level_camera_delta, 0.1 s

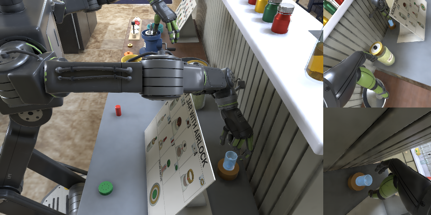R 226 615 533, -18 97 -16, 67 0 -74, 58, tips 15 10 125, 24 84 126, 6 83 126, -10 40 66, -22 39 59. L 12 466 1037, 0 100 0, -73 0 68, 96, tips 15 12 123, 24 -105 125, 6 -106 125, -10 -40 66, -22 -39 60. Base. Camera 1540, 0 64 77, 100 0 0

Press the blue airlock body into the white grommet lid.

R502504500500500500501t500499500i500500500m500501500r500500500l500500500 L500500500t500499500i500499500m500500500r500500500l500500500 B500500500
